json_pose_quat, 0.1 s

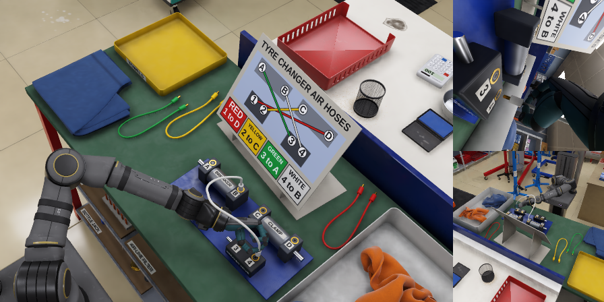R 530 -208 96, -11 -89 -44, 97 -19 16, 0, tips 14 30 91, 16 45 92, 5 37 53. Base. Camera 36 -594 1315, 41 45 -80, 77 -63 4
{"arm": {"position": [0.530, -0.208, 0.096], "rotation": [0.386, 0.680, 0.505, -0.365], "gripper": 0.000, "thumb": [0.014, 0.030, 0.091], "index": [0.016, 0.045, 0.092], "middle": [0.005, 0.037, 0.053]}, "base": [0.000, 0.000, 0.000]}

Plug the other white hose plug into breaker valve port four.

{"arm": {"position": [0.528, -0.206, 0.092], "thumb": [0.015, 0.037, 0.088], "index": [0.017, 0.037, 0.088]}}
